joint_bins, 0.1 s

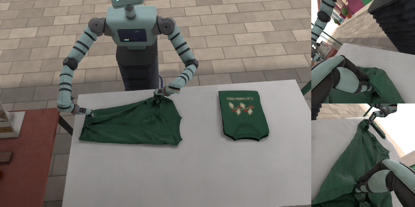R joints 68 48 -49 46 142 -95 -57, 605 -274 48, 0 7 -100, 5 100 7, 0, tips 12 34 106, 17 44 106, 2 40 106. L joints 45 42 -21 93 129 -116 -25, 474 177 69, -1 -4 -100, 25 97 -4, 0, tips 12 -31 106, 18 -43 106, 2 -40 105. Torso joints 214. Base. Camera 1216 211 1284, -50 -4 -87, -2 100 -4

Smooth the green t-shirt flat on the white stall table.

127 130 128 131 128 129 129 0 128 128 128 128 128 128 128 128 128 128 128 128 129 128 128 129 0 128 128 128 128 128 128 128 128 128 128 128 128 128
